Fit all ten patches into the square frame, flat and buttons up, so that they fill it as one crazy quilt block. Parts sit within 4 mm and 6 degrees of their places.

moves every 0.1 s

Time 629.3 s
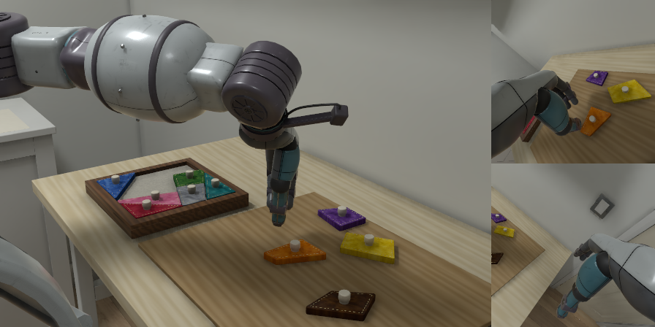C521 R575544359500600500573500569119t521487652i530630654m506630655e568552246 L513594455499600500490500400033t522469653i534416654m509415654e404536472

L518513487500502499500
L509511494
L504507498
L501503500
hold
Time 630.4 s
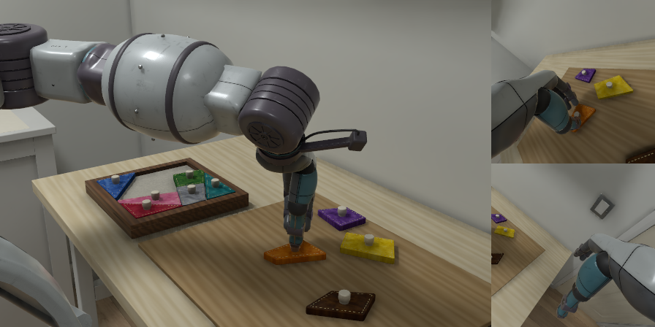C521 R575544360500600501573500569119t521487652i530630654m506630655e568552246 L518602451500600500488500401026t522465653i534419654m509419654e409540471

L501514501t500496500i500504500m500504500
L501510500t500496500i500504500m500504500
L500505500t500496500i500504500m500504500
Lt500496500i500504500m500504500
Lt499496500i500505500m500504500
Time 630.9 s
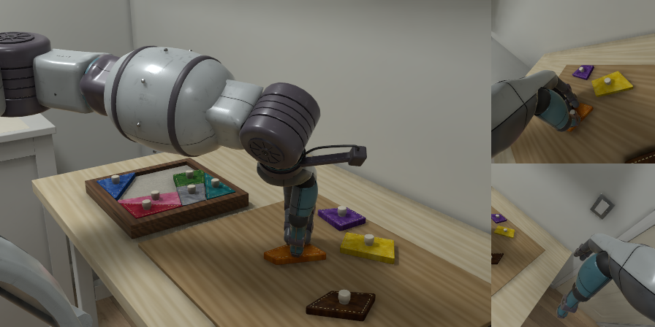C521 R575544360500600500573500569119t521487652i530630654m506630655e568552246 L518606452500600500488500401015t522460653i534424654m509424654e410543471

Lt499495500i500505500m500505500
Lt500495500i500505500m500505500
Lt500500499i500505500m500499500
Lt500501499i500505500
Lt500498499m500502499
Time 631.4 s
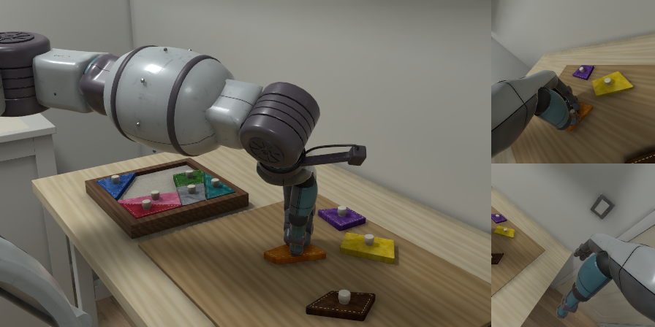C521 R575544360500600501573500569119t521487652i530630654m506630655e568552246 L518606452500600500488500401008t522457654i534432655m509427655e410543471

Lt500494499i499500499m500504499
Lt500493499
Lt500494499
L500496500t500496499
L500488500i500501500e499491500
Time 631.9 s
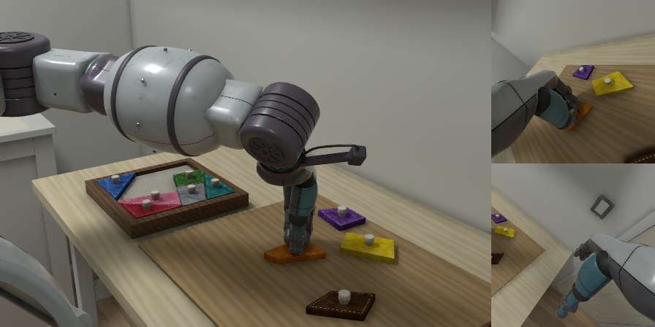C521 R575544360500600500573500569119t521487652i530630654m506630655e568552246 L518606452500600500488500401006t522456653i533432654m510427655e410543471

L497478502500503500500m499504499e493485501
L491469506500507500500e481482504
L480467514500515500500e462483508
L467474524500524500500e437488512
L458484532499530500500e419496512
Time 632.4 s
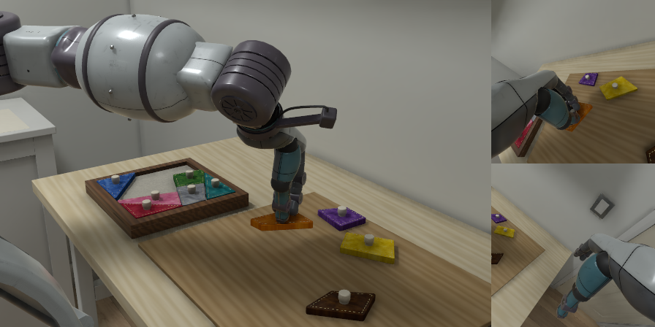C521 R576544359500600501573500569119t521487652i530630654m506630655e568552246 L512593457500600501469501405006t522456653i533432654m509427655e395535474

L453493536499533500500t499495499e411504508
L453498536499535500500m500504498e408512503
L454500535499535499500e413515497
Re500500501 L455500534499534499500e420514492
L454502534499534499500e430513488
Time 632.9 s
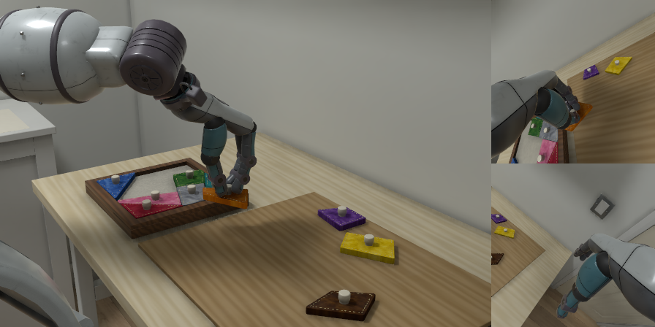C521 R575544360500600501573500569119t521487652i530630654m506630655e568553246 L489591474499600501421500438005t522456654i533432654m509427655e353540475

Re499496498 L454501534499533499500e440511486
L455502533499531499500e451510486
L458499532499530499500
L459502531499530500500
L460502532499530500500
